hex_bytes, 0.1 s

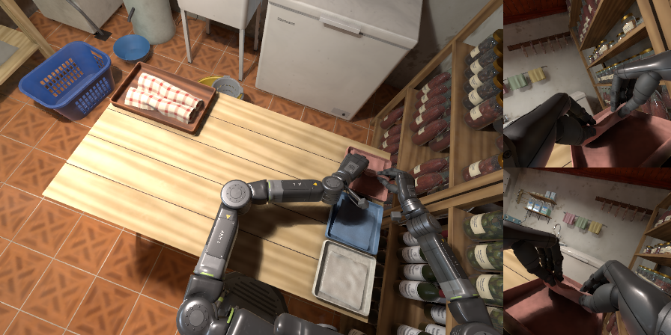R 566 798 317, -24 75 61, 15 -59 79, 0, tips 15 37 126, 21 53 126, 3 52 127, -12 47 122, -27 49 109. L 493 798 345, 58 76 29, -43 59 -68, 0, tips 17 -38 126, 25 -51 126, 3 -52 126, -13 -47 122, -28 -49 110. Base. Camera 858, 9 92 38, 100 -9 0

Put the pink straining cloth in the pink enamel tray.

80F7A480082B80981BFFF8008008008008008008008008008008008008008008008118607FF7C68047E6FFF800800800800800800800800800800800800800800800800800800
